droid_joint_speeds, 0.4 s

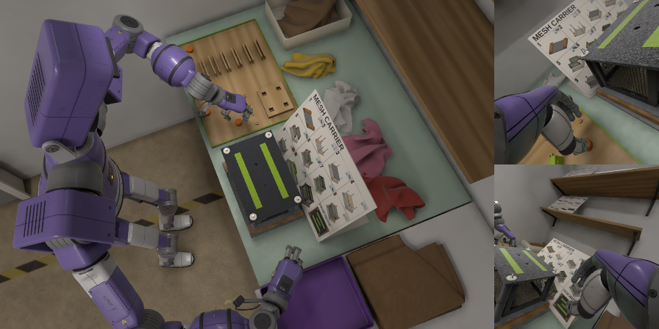R joints 43 52 -25 76 120 -58 -62, 516 -260 235, 14 53 -84, 60 63 50, 34, tips 15 23 124, 24 71 125, 6 71 125, -10 40 66. L joints 25 61 -40 118 24 -56 51, 403 259 109, -2 0 -100, -100 6 2, 40, tips 15 -19 124, 24 -73 125, 6 -75 125, -10 -40 66. Torso joints 504. Base. Camera 454 -413 1414, -2 35 -94, 100 -8 -5

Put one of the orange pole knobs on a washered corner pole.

[0.00, 0.00, 0.00, 0.00, 0.00, 0.00, 0.00, 0.65, 0.000, 0.000, 0.000, 0.000, 0.000, 0.000, 0.000, 0.000, 0.000, 0.000, 0.000, 0.000, -0.13, -0.06, -0.02, -0.39, -0.12, 0.43, -0.06, 0.63, 0.000, 0.004, 0.003, 0.000, -0.004, 0.002, 0.000, 0.004, 0.002, -0.003, 0.000, 0.000, 0.000, 0.000, 0.000, 0.000]
